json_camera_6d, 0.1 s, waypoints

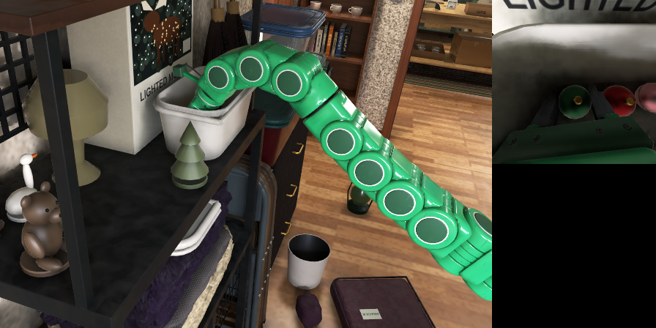R -156 -80 1101, -55 56 62, 23 -62 75, 55. Camera 1734, 7 -86 -50
{"arm": {"position": [-0.156, -0.080, 1.101], "rotation": [-0.804, -0.556, -0.211, 0.228, -0.616, 0.754], "gripper": 0.055}}

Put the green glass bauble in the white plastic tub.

{"arm": {"position": [-0.156, -0.080, 1.100], "rotation": [-0.805, -0.555, -0.211, 0.228, -0.616, 0.754], "gripper": 0.054}}
